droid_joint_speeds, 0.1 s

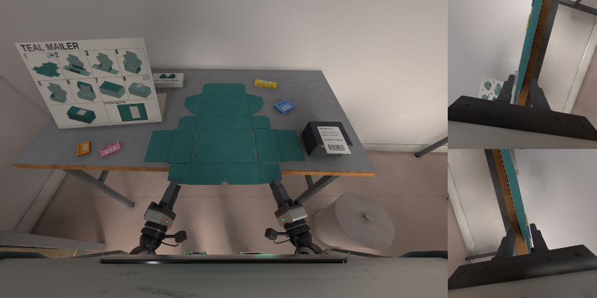R joints 1 48 -80 98 -98 -67 43, 315 -171 5, 96 26 0, 0 -1 100, 32. L joints 3 47 -83 99 -97 -69 40, 309 160 5, 97 -26 0, 0 0 -100, 33. Torso joints 459. Base. Head 0 56. Camera 111 0 520, 56 0 -83, 0 -100 0

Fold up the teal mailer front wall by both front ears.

[0.08, -0.24, 0.14, -0.15, 0.18, 0.03, -0.13, 0.71, 0.08, -0.25, 0.16, -0.16, 0.21, 0.01, -0.13, 0.70, 0.000, 0.000, 0.000, 0.00, 0.00, 0.00]
